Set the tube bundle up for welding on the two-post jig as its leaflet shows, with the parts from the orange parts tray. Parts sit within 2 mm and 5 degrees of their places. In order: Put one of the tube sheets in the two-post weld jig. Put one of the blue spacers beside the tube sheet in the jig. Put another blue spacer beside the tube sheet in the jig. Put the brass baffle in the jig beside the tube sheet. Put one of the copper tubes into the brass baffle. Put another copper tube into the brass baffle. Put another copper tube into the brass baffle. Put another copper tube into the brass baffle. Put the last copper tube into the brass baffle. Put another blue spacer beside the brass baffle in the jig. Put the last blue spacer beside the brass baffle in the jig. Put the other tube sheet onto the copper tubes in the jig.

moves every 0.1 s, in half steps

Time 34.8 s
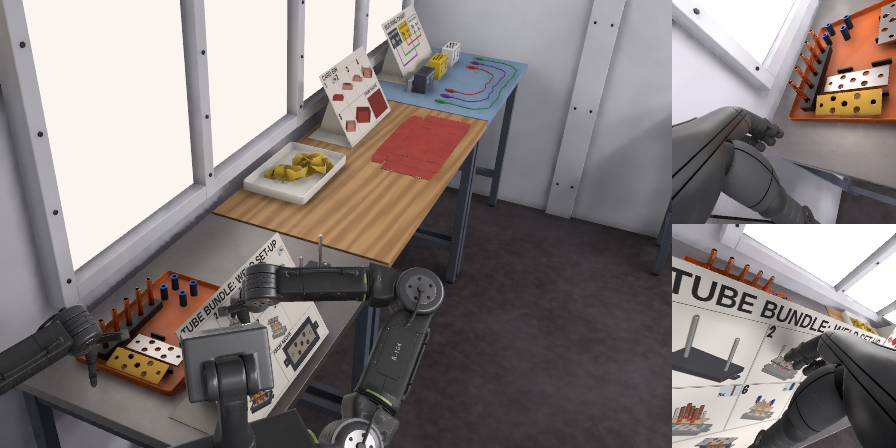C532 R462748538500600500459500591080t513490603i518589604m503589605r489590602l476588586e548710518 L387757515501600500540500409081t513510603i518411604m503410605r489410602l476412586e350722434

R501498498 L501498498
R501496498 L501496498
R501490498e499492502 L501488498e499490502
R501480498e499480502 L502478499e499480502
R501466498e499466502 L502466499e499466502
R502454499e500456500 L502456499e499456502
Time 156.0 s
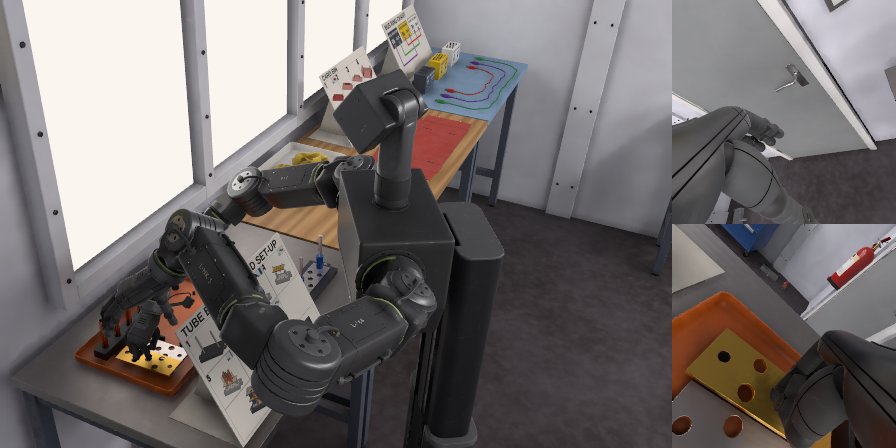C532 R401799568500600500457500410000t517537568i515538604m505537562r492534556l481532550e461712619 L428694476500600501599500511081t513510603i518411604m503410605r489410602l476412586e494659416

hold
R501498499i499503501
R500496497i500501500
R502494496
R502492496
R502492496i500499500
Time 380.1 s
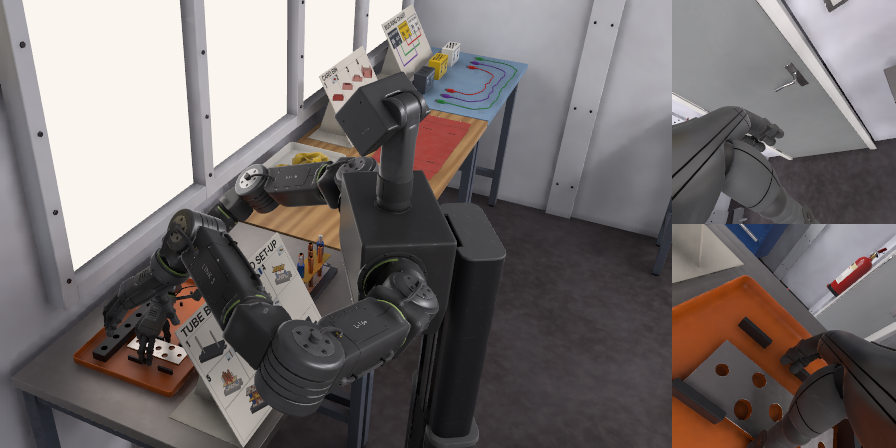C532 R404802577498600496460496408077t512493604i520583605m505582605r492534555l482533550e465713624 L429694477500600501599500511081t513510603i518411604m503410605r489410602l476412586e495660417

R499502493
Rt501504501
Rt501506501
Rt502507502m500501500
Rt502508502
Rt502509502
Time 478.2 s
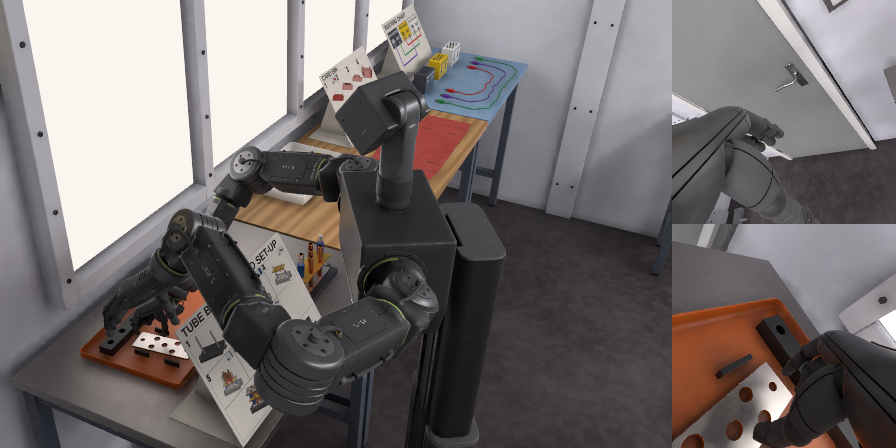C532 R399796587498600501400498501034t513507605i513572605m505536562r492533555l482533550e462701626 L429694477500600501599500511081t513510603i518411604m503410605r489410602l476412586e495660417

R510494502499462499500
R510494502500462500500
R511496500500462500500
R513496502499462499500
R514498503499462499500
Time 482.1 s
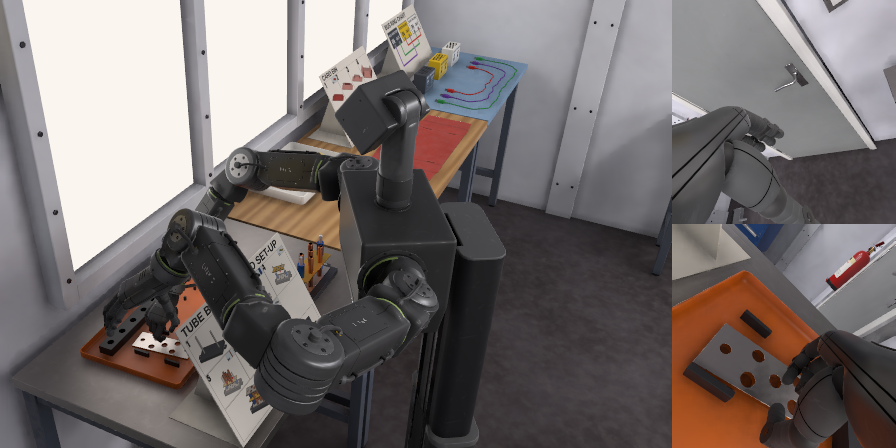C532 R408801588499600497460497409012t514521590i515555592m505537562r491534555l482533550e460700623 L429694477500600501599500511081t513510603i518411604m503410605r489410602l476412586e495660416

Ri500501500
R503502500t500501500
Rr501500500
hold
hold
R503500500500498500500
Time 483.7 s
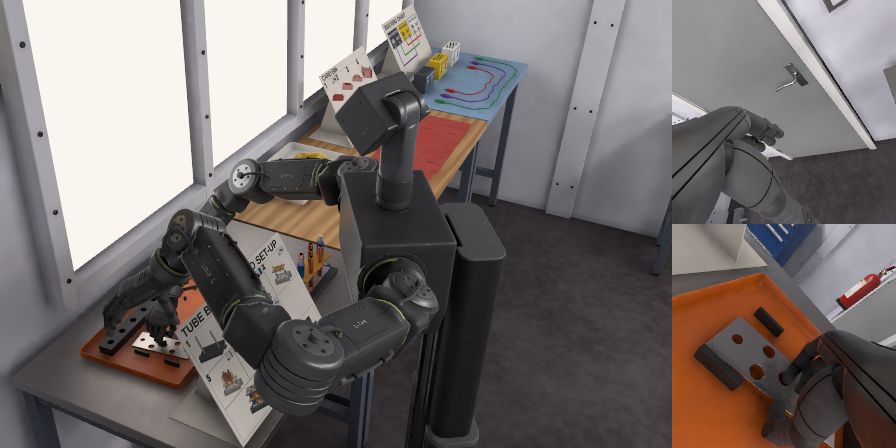C532 R408804588498600494471493405010t514523590i515555592m505536562r492534555l482533550e462707623 L429694477500600501599500511081t513510603i518411604m503410605r489410602l476412586e495660417

R503504500
R503504500
R501506499
R501506499
R503506500
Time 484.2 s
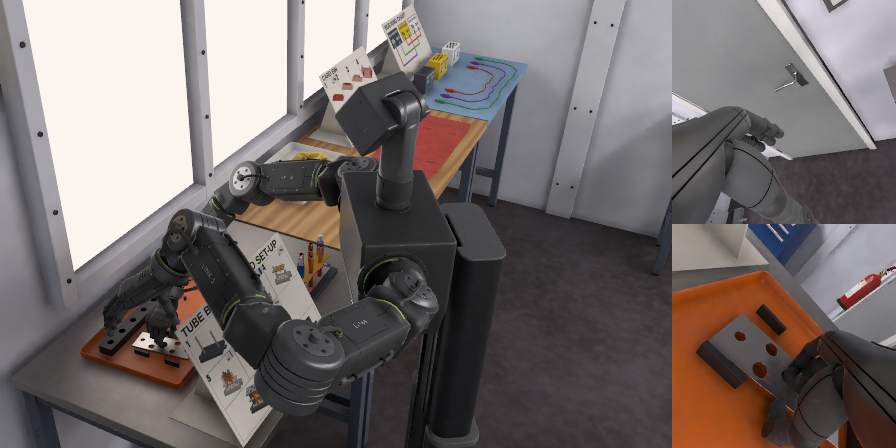C532 R408805588498600493471493404010t514523590i515555591m505536562r492534555l482533550e462708622 L429694477500600501599500511081t513510603i518411604m503410605r489410602l476412586e495660417

R503506500
hold
Ri499501501
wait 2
R503506500497500500500i499502501
R503506500493500501500
R503506500491500503500
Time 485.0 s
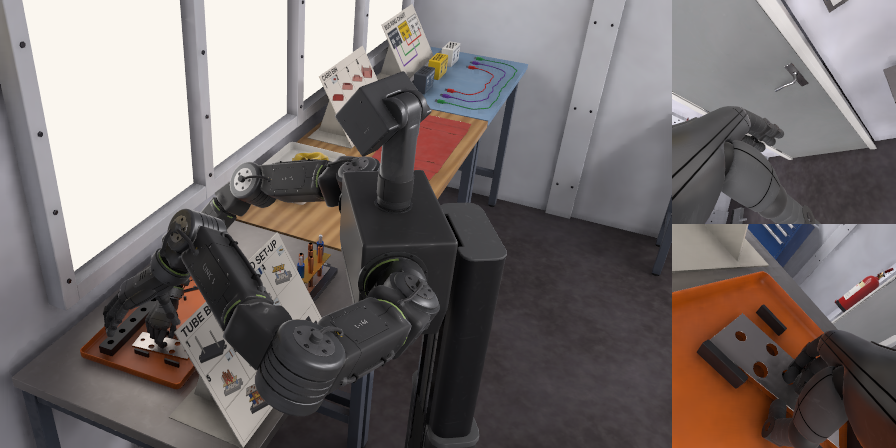C532 R408805588497600491471491405010t514523590i514555591m505536562r492534555l482533550e462710622 L429694477500600501599500511081t513510603i518411604m503410605r489410602l476412586e495660417

R503506500490500504500
hold
Rt501499502
hold
hold
Rt500501502i500497500
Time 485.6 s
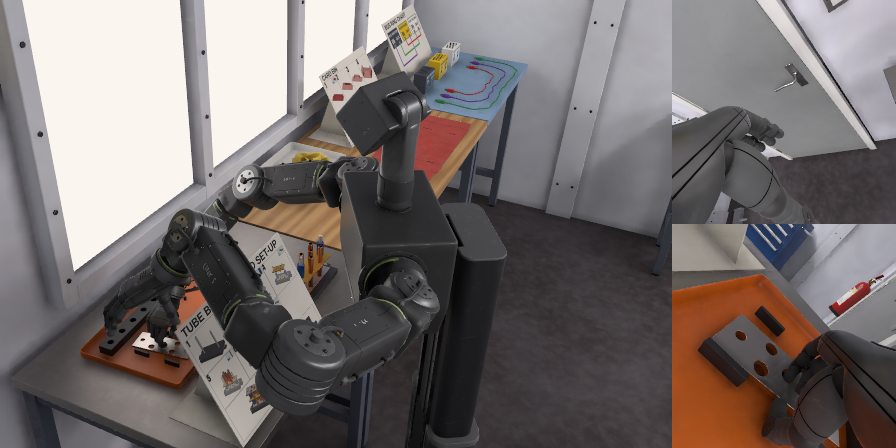C532 R408805588496599487471487405010t514524589i514557592m505536562r492534555l482533550e464711623 L429694477500600501599500511081t513510603i518411604m503410605r489410602l476412586e495660417

Rt500504502i500495500
Ri501495500
Rt500503501i500499499
Rt500499500i500497498l500500499
Rt501502499i501495497m500500498r500500498l500500498
Rm500500497l501500498
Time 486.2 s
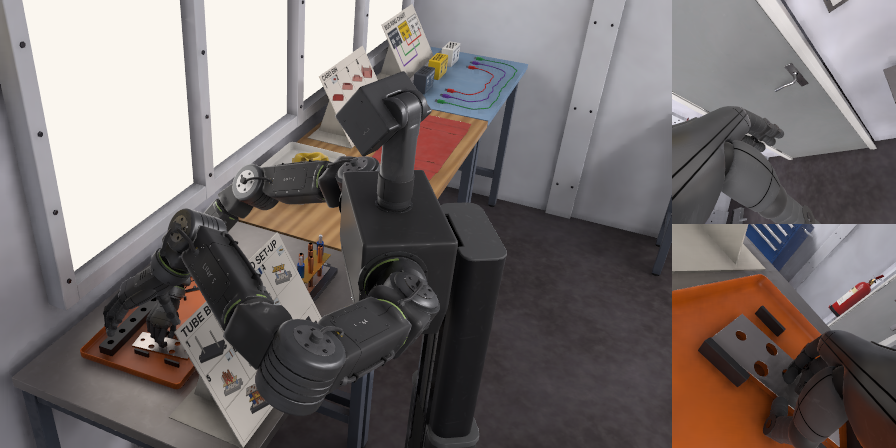C532 R408805588496599487471487405007t514525589i515554591m505536561r492534554l482533549e464711623 L429694477500600501599500511081t513510603i518411604m503410605r489410602l476412586e495660417

Rr500500497l501500498
Rm500500497l501500498
Rm500500497r500500498l500500498
Rr500500498l500500498
Rm500500497r500500498l500500498
hold
Rr499501498l500501499
hold
Rt501505500i501493498m500501499l500501499
Rt501508498i502490496r500501499
Rm500501499l500501499
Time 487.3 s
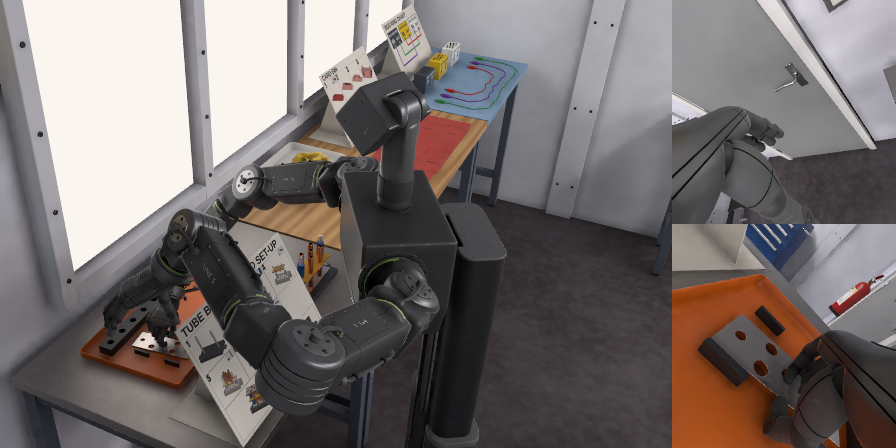C532 R408805588496599487471487405007t514525589i515554592m505537554r492535549l482534544e464711623 L429694477500600501599500511081t513510603i518411604m503410605r489410602l476412586e495660417

Rt501509497i502490495m500501499r500501499l500501499
Rr500501499
Rm500500499r500501499l500501499
hold
hold
Rt502514495i502485493
Rt502517493i503483491
Ri503482490
Rt503517492
Rr500501499
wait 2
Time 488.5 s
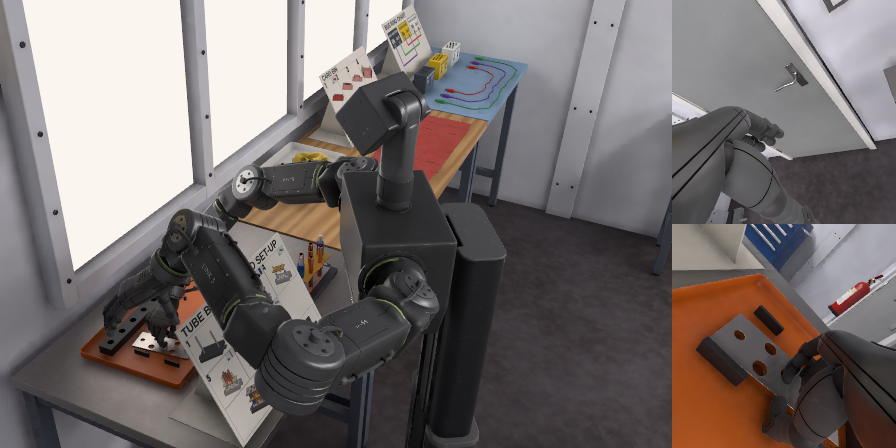C532 R407805588496599487471486405007t515525589i516553592m505538553r492537547l482536543e464711623 L429694477500600501599500511081t513510603i518411604m503410605r489410602l476412586e495660417

R504504499
R506502497
hold
R504500499
R504500499
R504498499501500499500
R504498499504500499500
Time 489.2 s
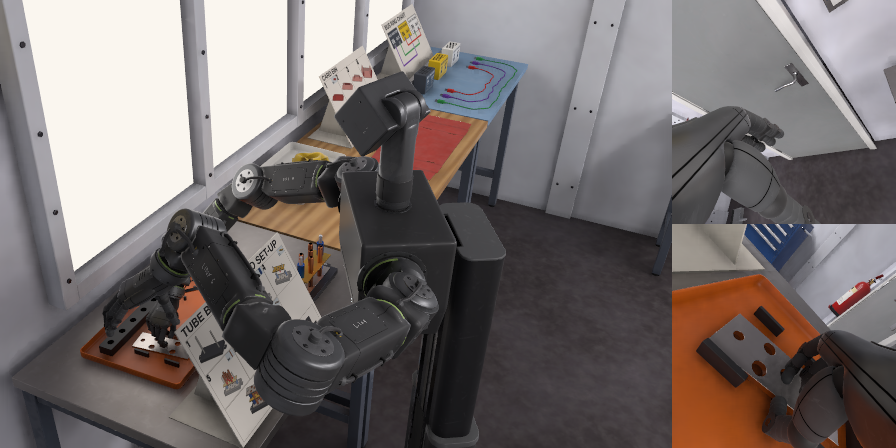C532 R408805588496599488471487405007t515526590i516553592m505538553r492537547l482536543e464711623 L429694477500600501599500511081t513510603i518411604m503410605r489410602l476412586e495660417

R503496497506500497500
R503496497507500499500
R503494497509500497500
R501494499509500497500
R501494499509500497500
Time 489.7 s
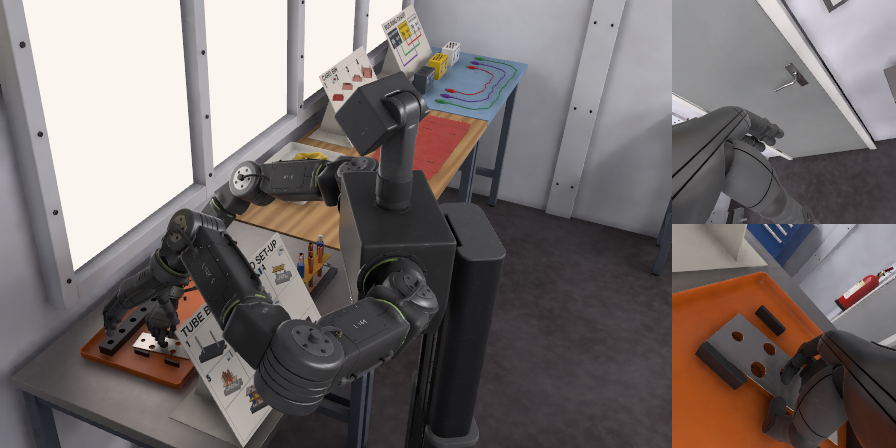C532 R408805588498600493471493405007t515525590i516553592m505538553r492537547l482536543e462709623 L429694477500600500599500511081t513510603i518411604m503410605r489410602l476412586e495660417

Rt502518490
hold
R503496500
hold
hold
R501496499503500500500e501502499
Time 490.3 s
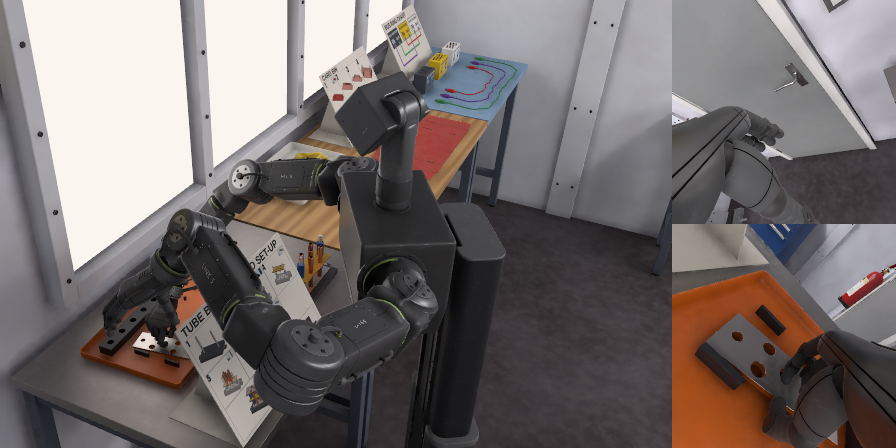C532 R408804588498600495471495404007t515525590i517553592m505538553r492537547l482536543e462707622 L429694477500600501599500511081t513510603i518411604m503410605r489410602l476412586e495660417

R501494499507500499500
R503492497509500497500
R503490497510500496500e493490496
R503490497511500497500
R501490499511500497500
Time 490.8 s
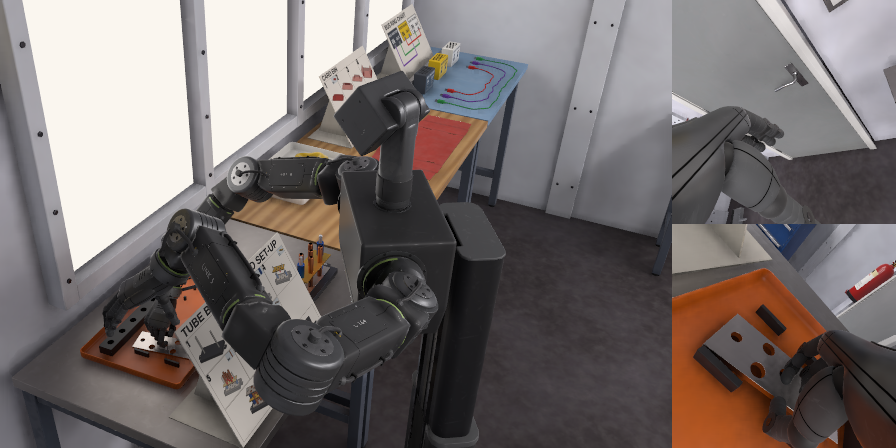C532 R408804588500600501471501404007t515526590i517553593m505538553r492537547l482536543e461706622 L429694477500600501599500511081t513510603i518411604m503410605r489410602l476412586e495660416

R503492497511500497500e493490493
R501492499509500497500
R501494499507500499500
hold
hold
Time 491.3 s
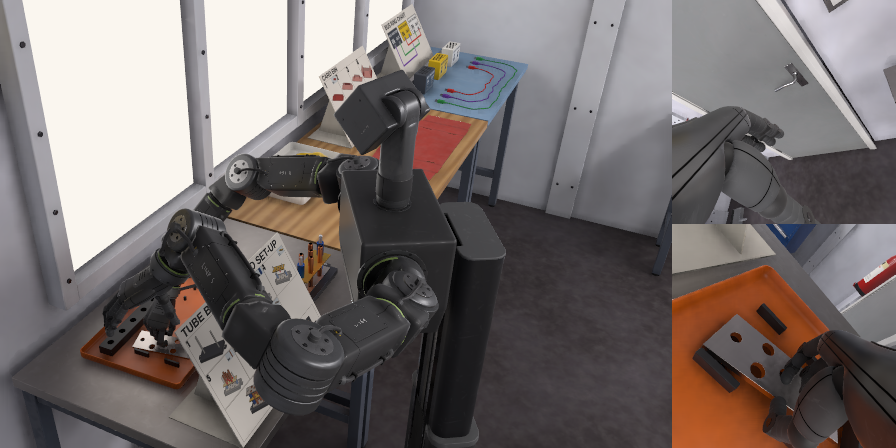C532 R408803588502600507471507405007t515526590i517553593m505538553r492537547l482536543e460704621 L429694477500600501599500511081t513510603i518411604m503410605r489410602l476412586e495659416

hold
Rt503518489
hold
R503496497501500499500
R503494497504500499500
R502494496506502497500e496496496
R502494496509502497500
R502492496510504499500
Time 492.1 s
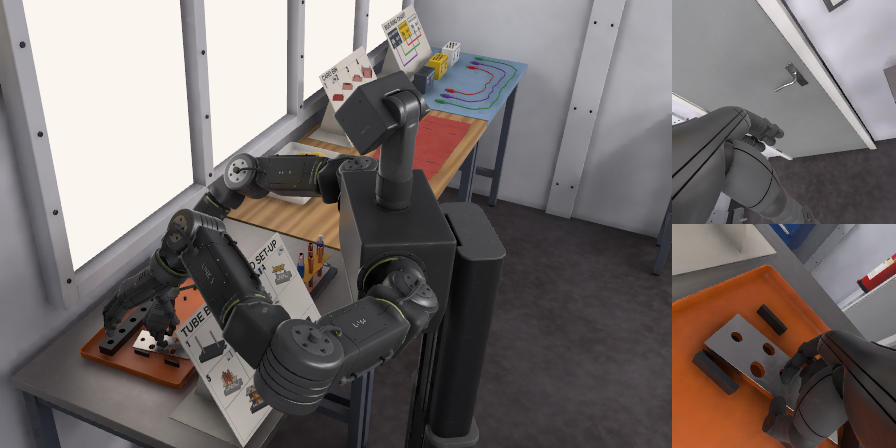C532 R408803587503600509470510405007t515526590i517553592m505538553r492537547l482536543e459703621 L429694477500600500599500511081t513510603i518411604m503410605r489410602l476412586e495660416

R502492496511504497500e489488488
R503492494511504497500
R503492494513504496500
R503492494513504496500e488486484
R503492494513502496500
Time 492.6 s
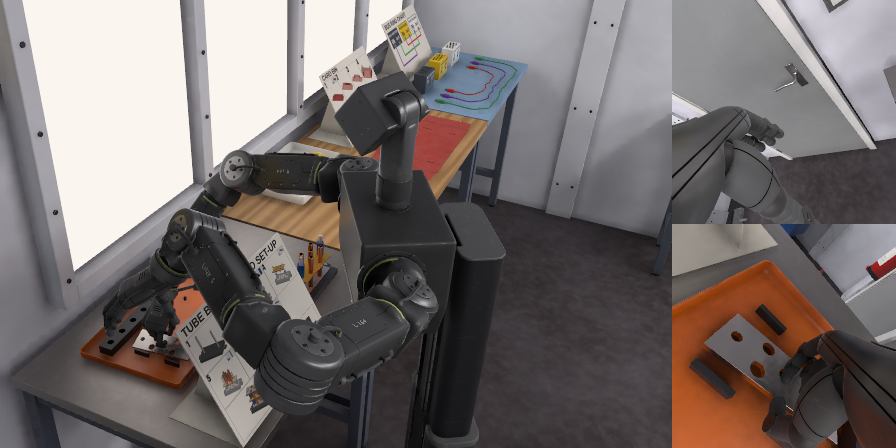C532 R408802587506598517468518407007t515526590i517553593m505538553r492537547l482536543e457699619 L429694477500600500599500511081t513510603i518411604m503410605r489410602l476412586e495660417

R503492497511502497500
R503492497510502499500e492490488
R503494497507502499500
hold
R501496499
